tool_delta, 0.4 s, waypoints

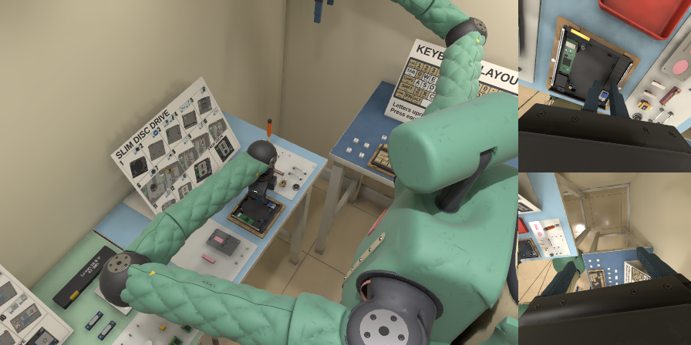R 215 754 1288, 0 100 0, 44 0 90, 110. L 13 1132 807, 0 100 0, 35 0 94, 18. Camera 1978, 0 78 63, 100 0 0

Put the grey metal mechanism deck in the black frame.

R500500499 L511452500500500456506
